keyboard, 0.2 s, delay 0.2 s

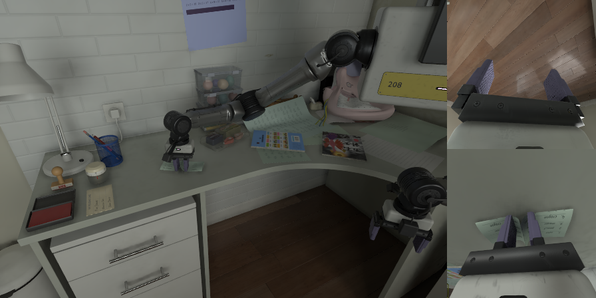R -156 500 757, 0 100 0, -100 0 6, 24. L 461 532 453, 0 100 0, 92 0 -40, 94. Camera 1263, 0 49 87, 100 0 0

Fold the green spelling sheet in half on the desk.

R> x4
